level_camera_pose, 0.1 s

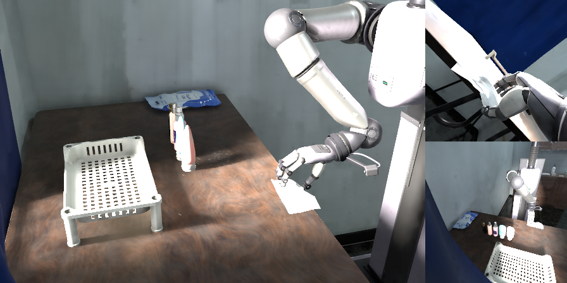R 180 543 827, -49 86 -12, -84 -50 -22, 40, tips 12 13 104, 18 66 105, 3 66 105, -10 66 102. Camera 1325, 0 46 89, 100 0 0
R545636457451586488416450478040t500500500i500500500m500500500r500500500

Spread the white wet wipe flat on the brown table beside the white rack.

R544636457451586488416450478040
